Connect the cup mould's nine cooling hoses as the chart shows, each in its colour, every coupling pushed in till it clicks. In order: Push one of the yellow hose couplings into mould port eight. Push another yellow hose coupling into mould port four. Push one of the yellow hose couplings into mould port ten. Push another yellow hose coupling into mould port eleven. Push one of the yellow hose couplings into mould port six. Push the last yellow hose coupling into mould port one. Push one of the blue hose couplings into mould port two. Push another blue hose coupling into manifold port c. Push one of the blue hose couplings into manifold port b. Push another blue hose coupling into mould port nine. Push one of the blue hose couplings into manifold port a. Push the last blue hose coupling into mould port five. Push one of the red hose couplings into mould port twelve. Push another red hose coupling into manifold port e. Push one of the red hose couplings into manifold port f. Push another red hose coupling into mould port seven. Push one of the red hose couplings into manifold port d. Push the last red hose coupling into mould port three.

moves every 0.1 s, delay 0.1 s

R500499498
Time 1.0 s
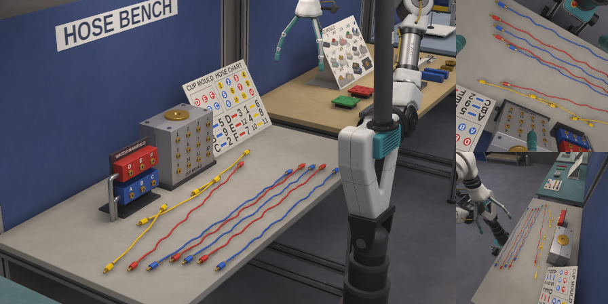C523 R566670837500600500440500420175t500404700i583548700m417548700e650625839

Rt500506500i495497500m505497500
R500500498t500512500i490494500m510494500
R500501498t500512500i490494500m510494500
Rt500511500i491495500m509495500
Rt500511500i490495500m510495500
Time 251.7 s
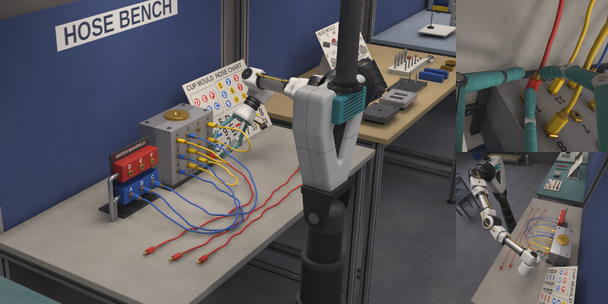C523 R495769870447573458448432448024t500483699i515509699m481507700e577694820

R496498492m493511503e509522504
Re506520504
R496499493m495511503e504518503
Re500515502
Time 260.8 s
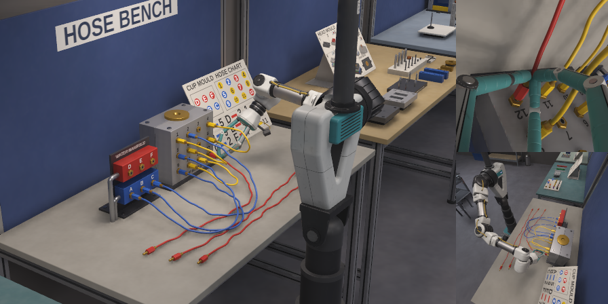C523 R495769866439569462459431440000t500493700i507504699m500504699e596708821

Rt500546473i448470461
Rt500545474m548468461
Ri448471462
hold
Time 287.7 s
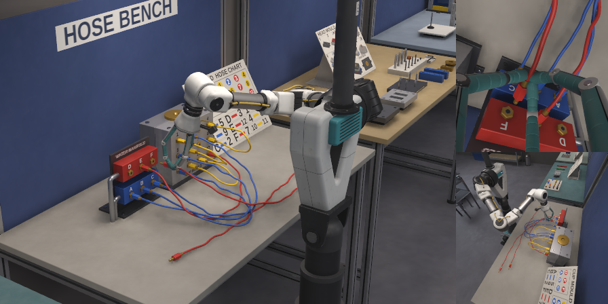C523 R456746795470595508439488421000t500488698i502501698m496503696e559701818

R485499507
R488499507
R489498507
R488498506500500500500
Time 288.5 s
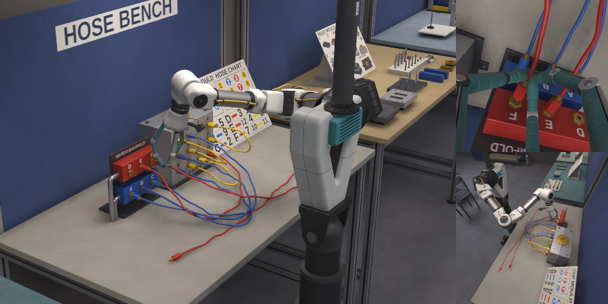C523 R448746799473596508435488425000t500488698i502501698m496503696e553700816

R486497511t500541478i449471461m544474469
R486496511
hold
R490496508m542474470
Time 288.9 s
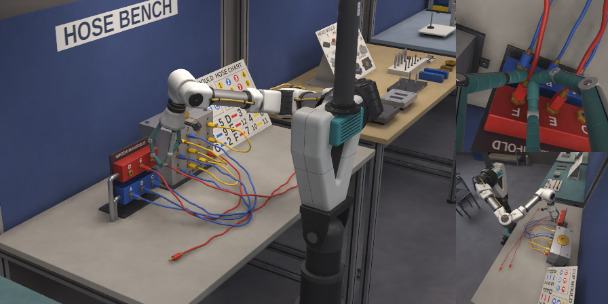C523 R447746800474596508435488425000t500487697i503501698m498503695e552700815

R492497506
R496497504
R498497501
R501497499
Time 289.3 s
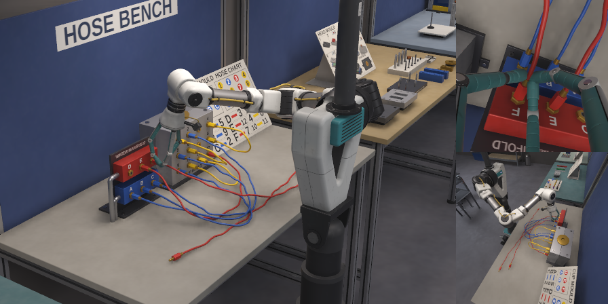C523 R447746800473596508435488425000t500487697i503500698m498503695e552700815

hold
Ri449472461
hold
hold
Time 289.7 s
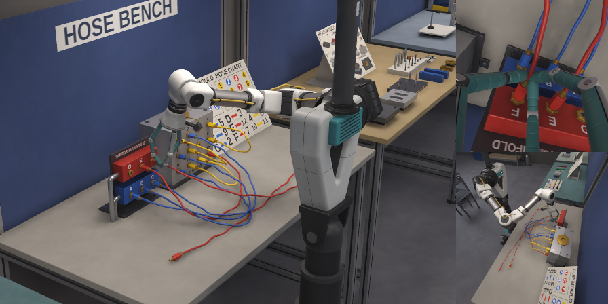C523 R447746800473596508435488425000t500488697i502500698m498502695e553700816

R505487496t500541479i450472462m541475470
R513477494t500527488i466481477m527483483
R530467496500504500500t500499498i500501495m497501499
R548463502499508499500t500479502i526516501m474514504
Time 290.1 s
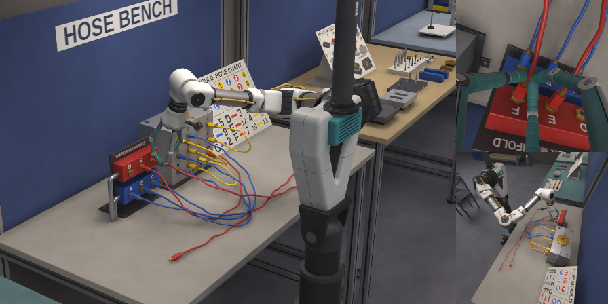C523 R448744799472596508435488425000t500487698i502500698m497502695e554699817

R565465511499512498500t500475502i531518501m470517505
R571478522499515498500t500480503i525515503m478513504
R569491531498517497500i509505501
R569496534498518497500i501501500e564491516
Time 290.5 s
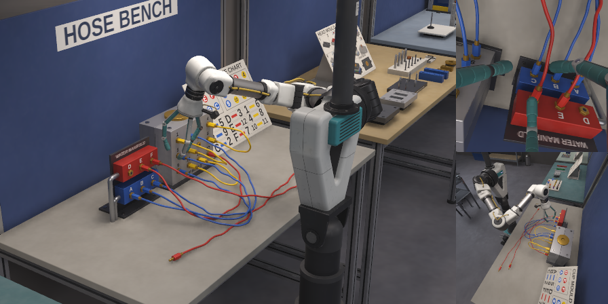C523 R466735804474596511426487433060t500463700i532518699m469518700e569697823

R570496534498518497500t500501500
R570496534498518497500
R569497535499519497500
R569498535499519497500
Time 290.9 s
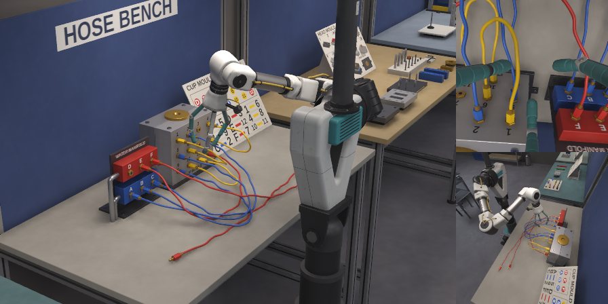C523 R487734814478597513415488449060t500464700i531518699m468518700e589693826

R569498535499519498500
R569498535499519498500
R569498535500519498500
R569498535500519498500
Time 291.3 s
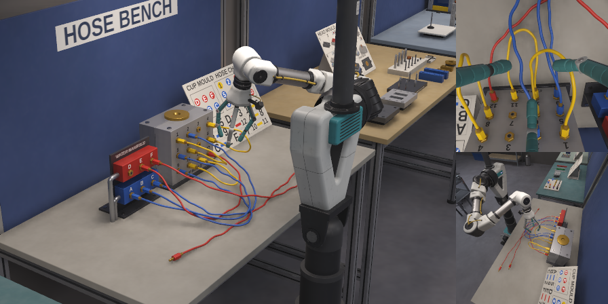C523 R506734824482597515407489464060t500464700i531518699m468518700e605690826

R568498535500519499500
R569498535500519499500
R569500535500519499500
R568503535501519499500
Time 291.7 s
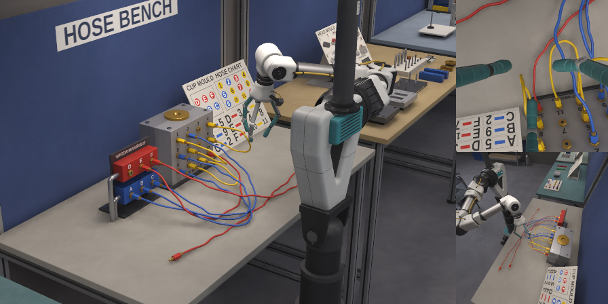C523 R529734837487597519402490486060t500464700i531518699m468518700e631677821

R567510534501519499500
R566517534501519499500
R564525532502519500500
R562531532502520500500e535465473
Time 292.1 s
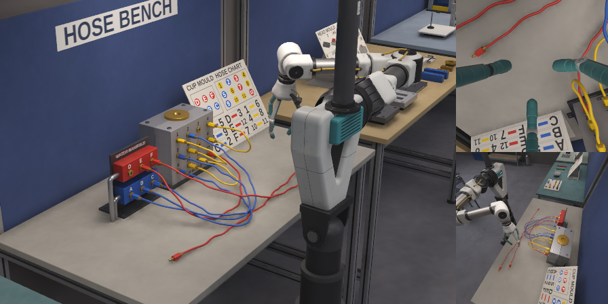C523 R550738848492597521401491506060t500464700i531518699m468518700e647665812

R559537530502519500500
R558541529502519500500
R557544529503519500500
R556545528503519501500
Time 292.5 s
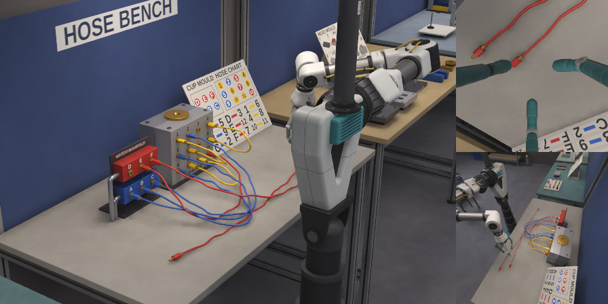C523 R568749858497597524404491525060t500464700i531518699m468518700e654657806

R554543527503518501500
R550539524503517501500
R542532520503514501500
R533525515502511501500
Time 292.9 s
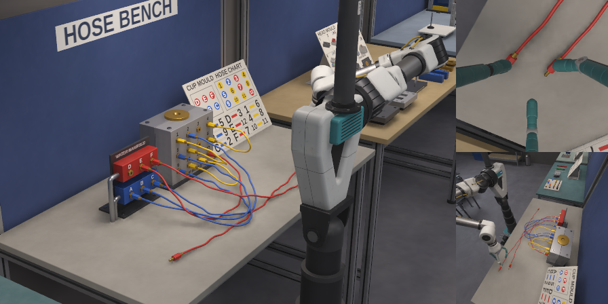C523 R584763867501596527410489543060t500464700i531518699m468518700e656654804

R521515509502507500500
R511508504501504500500
hold
hold
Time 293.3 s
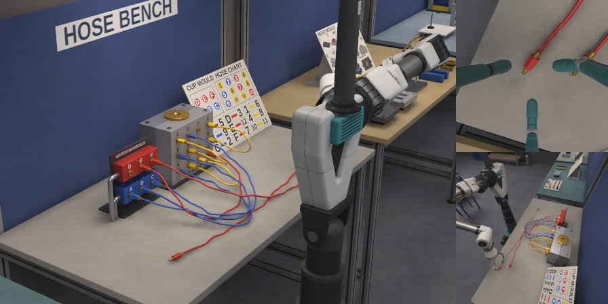C523 R591768870502596528414488549060t500464700i531518699m468518700e656653804

hold
hold
R497504497500499500500t500506500i496497500m505497500
R493511496500498500500t500512500i491495500m510494500
R490521495500497500500t500512500i490494500m511494500
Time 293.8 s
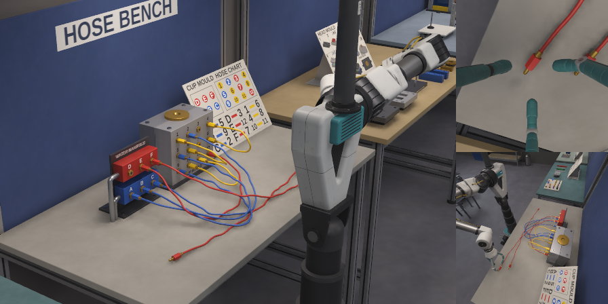C523 R591769870502596528414488550054t500468700i529517699m471517700e656654804

R489528494500497500500t500506500i496498500m505497500
R492529495t500502500i496498500m503498500
R494525496t500505499i496498499m505497499
R497519498t500512496i487492496m514492495
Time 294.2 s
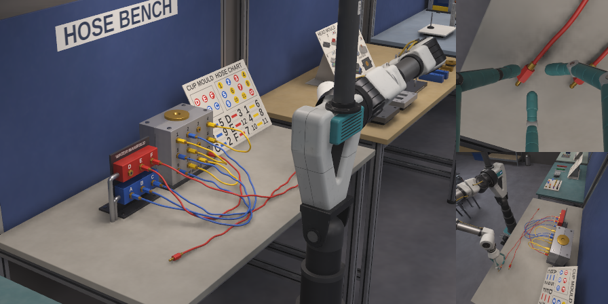C523 R588777869502596528413488547035t500477700i521512699m480512700e653659807

R499514498500499500500t500501500i499499500m502499500
Rt500495502i503502502m495503502
Rt500493502
hold
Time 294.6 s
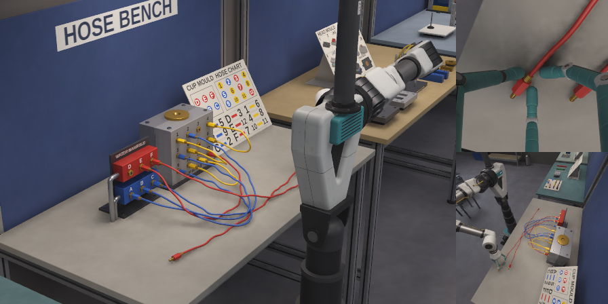C523 R587781869501596528412488547027t500481699i517510699m482510699e652660808

Rt500497500i503502501
Rt500497500
Rt500497501i504502502
Rt500501501i500500501m503498500
R500501499t500503501i498498501m505497500
R500502499t500504500i497498500
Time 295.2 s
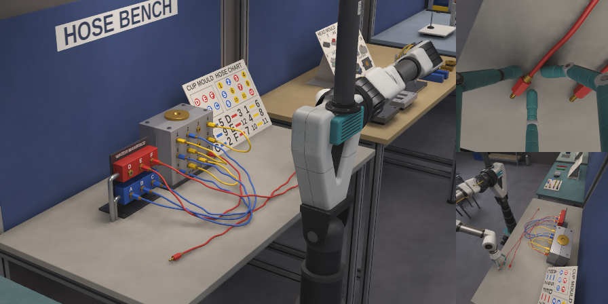C523 R588781869501596528412488546027t500480700i516510699m483510700e652660808

R500503499t500505500i496497500m505497500
Rt500505500i497497500m505497500
Rt500504500i497498500m505497499
Rt500504500i497498500m501499499
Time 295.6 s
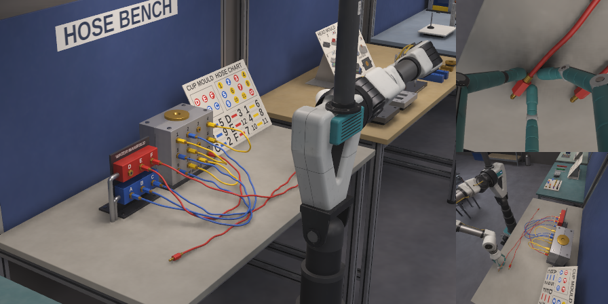C523 R588781869502596528412488546015t500485699i511507699m488507700e652660808

R499502499t500499500i497498500
Ri497498501
Ri497498501m500499500
Ri497498500
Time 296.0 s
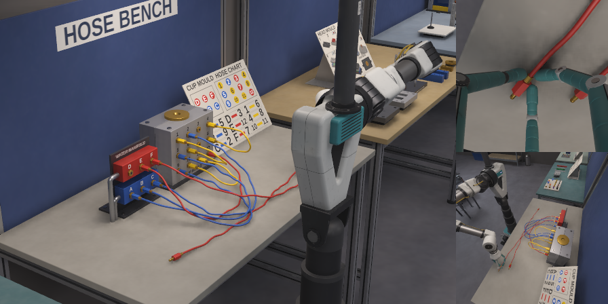C523 R588781869502596528412488546013t500485699i508505699m488507699e652661808

Rt500499501i496497500
Ri496497500
Ri496497500
R500500499i495496500
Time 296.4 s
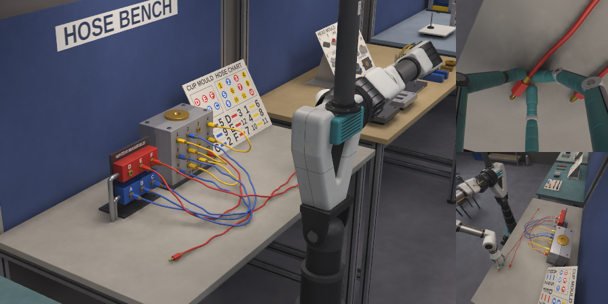C523 R588781869502596528412488546011t500485699i505504700m488507700e652661808

R499488498t500508498i489493495m512493496
R497475496500498500500t500525490i469481481m532482484
R488463488501492499500t500539481i455472466m546474471
R478457478501485497500t500531486i463477475m534481480
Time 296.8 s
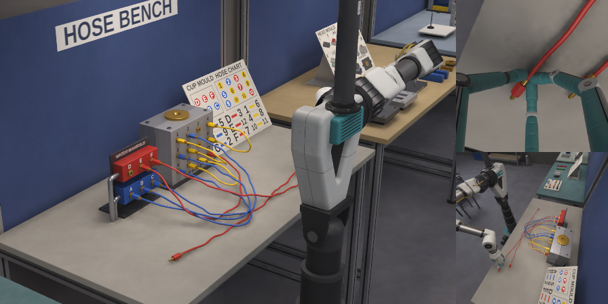C523 R587777869501596528411488545001t500488698i501502699m495503697e653658807

R469463470501479495500e504496496
R465470466501476493500
R463477465501475492500
R463481465501474492500
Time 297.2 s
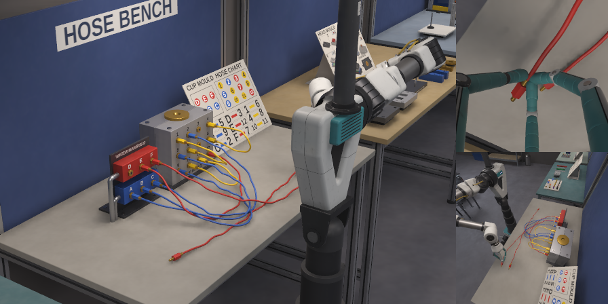C523 R577767860500596529403493523000t500488698i501502699m495503697e654658807

R463483465500474491500
R463485465499474491500
R463486465499475490500
R463486466499475490500
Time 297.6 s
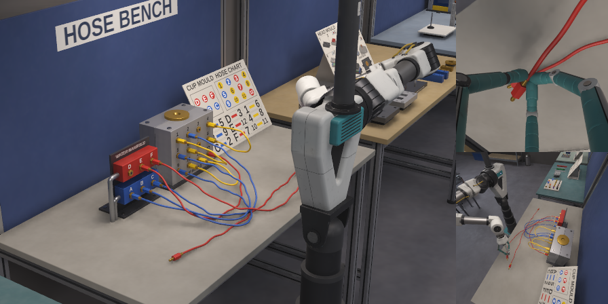C523 R566762850501596529400502497000t500488698i501502699m495503697e650663810

R463486466499475490500
R463486466498475490500
R463486465499474491500
R462486464500474492500
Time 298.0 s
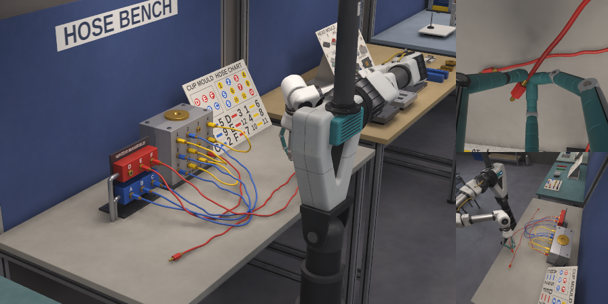C523 R556759841503596528404511474000t500488698i501502699m495503697e644670814

R462486463501474493500
R462485463502474495500e470526512
R461485466504473496500e469524511
R459486469504473497500e468523510
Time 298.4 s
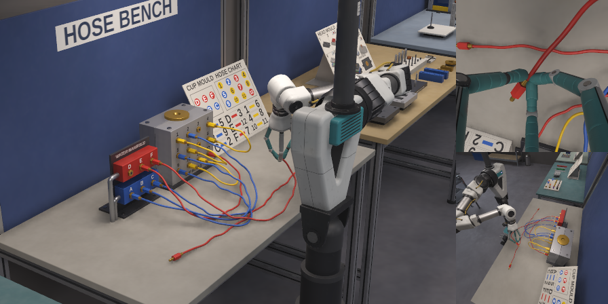C523 R543755829501595531418518446000t500488698i501502699m495503697e632682820

R454489480505473498500e465523510
R448493493504474499500
R442498511503477499500
R438501526502482500500
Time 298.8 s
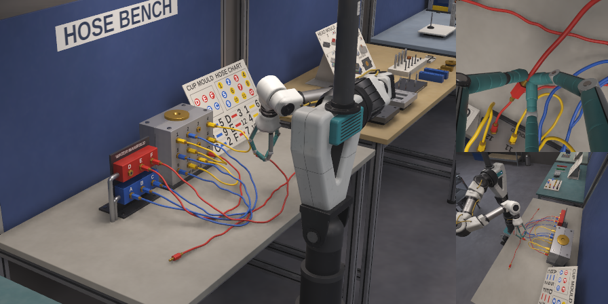C523 R530752825495594534433522429000t500488698i501502699m495503697e623688822

R436503536501487500500
R436503540500491500500
R438502539t500535483i459475471m538478476
R442501537501497501500t500539481i455472466m543476472
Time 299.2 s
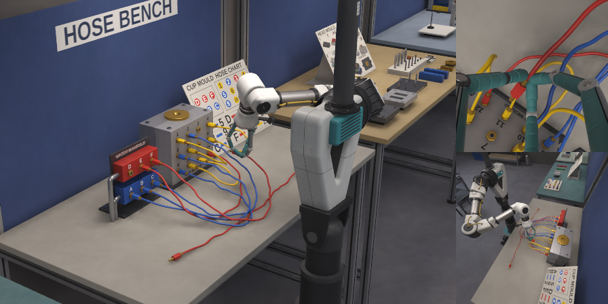C523 R508754838491594533445523420000t500488698i501502699m495503697e605696825

R452500530t500543478i451470461m547473467
R463499523
R477499514
Rt500540479i454472464m544475470
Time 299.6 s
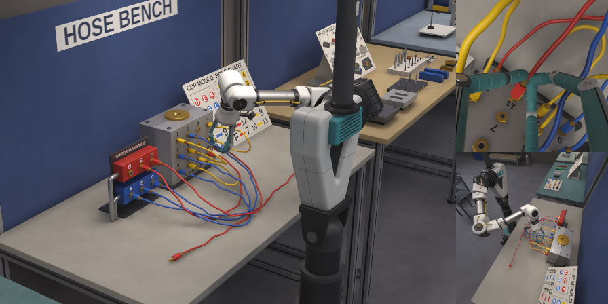C523 R495754846490594533446523419000t500488698i501502698m495502697e593699825

Rt500532485i461476473m536480478
Rt500530487i464478476m533481481
hold
hold
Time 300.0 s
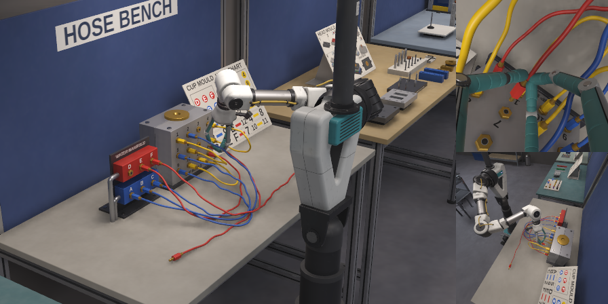C523 R494754847490594534446523419000t500488698i501502699m495502697e592699825

R493500502500498500500
R487501505499497499500
R483501507499496499500
R483500508
R485498507
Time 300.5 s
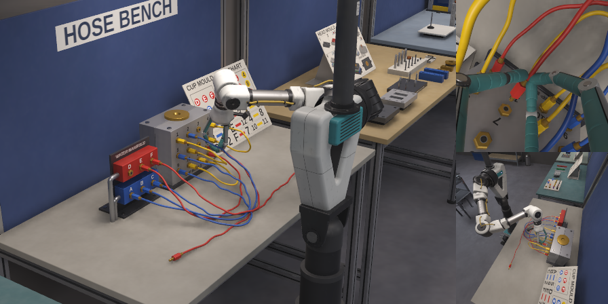C523 R491755848490594533448523418000t500488698i501502699m495502697e589699825

R488498506
R488498506
R488498506
R487498507
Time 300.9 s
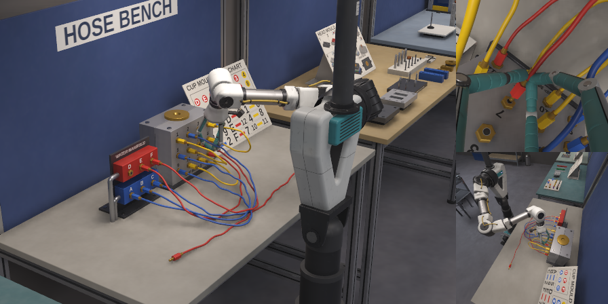C523 R487755851489594532449523417000t500488698i501502699m495502697e585699824

R487497507
R485497508t500535483i459475471m538478476
R485497508t500539481i454472466m543476472
R484496508501500501500t500543478i450470461m546473467
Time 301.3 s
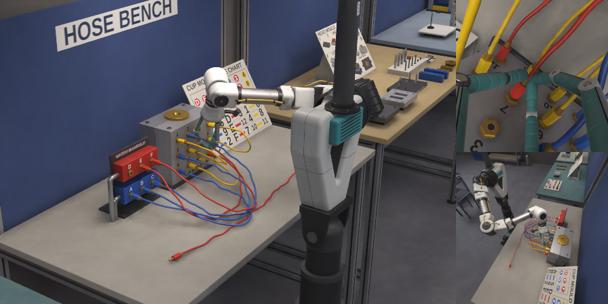C523 R484755853490594532449523417000t500488698i501502699m495503696e581699824

R484496508
R486496506
R487496505
R490497503
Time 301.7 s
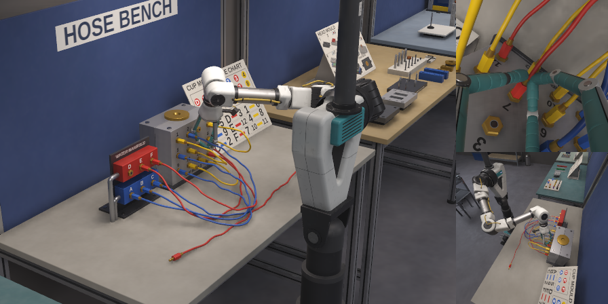C523 R483755854491594532449523417000t500488698i502502699m497503696e579699824

R494497501
R497498499
R499498498
R499498498
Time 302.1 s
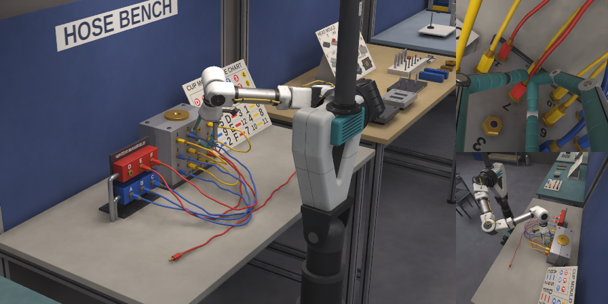C523 R483755854491594532449523417000t500488698i501502699m496503696e580700824

hold
hold
hold
R501486496t500542478i451471461m545474468
